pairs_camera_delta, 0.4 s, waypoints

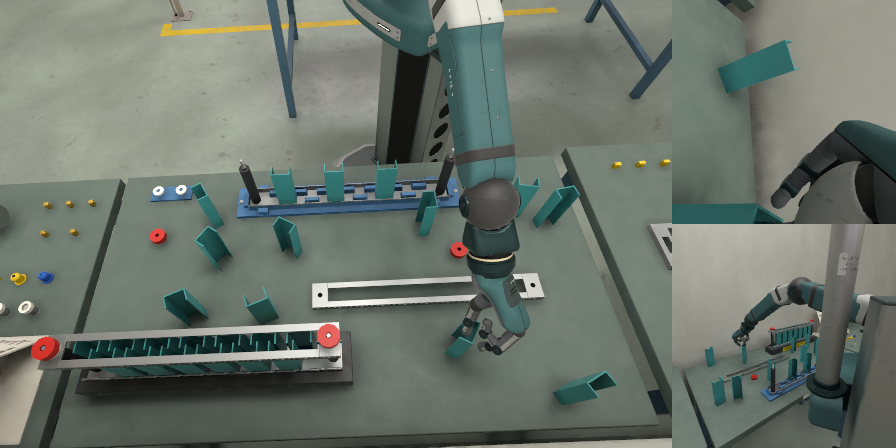R 231 185 635, -31 69 65, 62 66 -42, 7, tips 15 31 125, 15 62 126, 6 44 75. Base. Camera 773, -4 -50 -86

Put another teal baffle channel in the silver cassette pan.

position x=+2 y=+1 z=+9 rotation rx=-0.1 ry=+0.0 rz=+0.1 grip=-7 thumb thumb_x=+0 thumb_y=+10 thumb_z=+0 index index_x=+1 index_y=-10 index_z=+0 middle middle_x=+0 middle_y=+0 middle_z=-1 | base forward=+0 left=+0 turn_left=-0.1
